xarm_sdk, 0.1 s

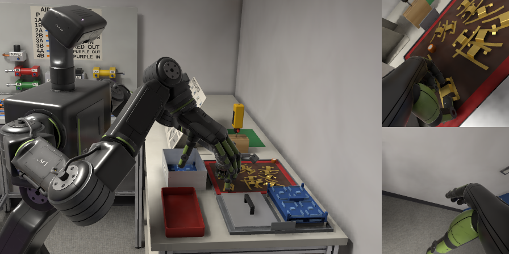R 461 -170 363, 0 0 -100, 100 0 0, 96, tips 15 -12 123, 21 106 124, 4 106 125, -13 107 122, -28 104 102. L 435 456 6, 0 4 -100, 7 -100 -4, 14, tips 17 -26 106, 18 -67 108, 6 -43 74, -9 -40 66, -21 -39 60. Base. Camera 612 -1026 754, -21 92 -33, 97 24 5
right.set_servo_cartesian([461.3, -169.8, 363.2, -179.9, 0.1, 90.0])
right.set_gripper_position(850)
right.move_thumb(15.0, -12.0, 123.1)
right.move_index(21.1, 105.6, 124.2)
right.move_middle(4.0, 106.2, 125.3)
right.move_ring(-12.5, 106.7, 121.6)
right.move_little(-28.1, 104.4, 102.2)
left.set_servo_cartesian([434.8, 456.4, 6.2, -177.9, -0.2, 4.1])
left.set_gripper_position(125)
left.move_thumb(17.4, -26.3, 106.2)
left.move_index(17.6, -67.4, 107.6)
left.move_middle(6.3, -43.2, 74.2)
left.move_ring(-9.5, -40.0, 65.7)
left.move_little(-20.9, -38.7, 59.8)
base.move(0.0, 0.0, 0.0)

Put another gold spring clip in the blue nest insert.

right.set_servo_cartesian([461.3, -169.6, 363.2, -179.9, 0.1, 90.0])
right.move_thumb(14.9, -11.9, 123.1)
left.set_servo_cartesian([435.5, 456.8, 6.0, -177.9, -0.2, 4.1])
left.set_gripper_position(59)
left.move_thumb(17.4, -31.2, 106.2)
left.move_index(17.6, -62.5, 107.6)
left.move_middle(6.3, -43.2, 74.3)
left.move_little(-20.7, -38.8, 60.0)
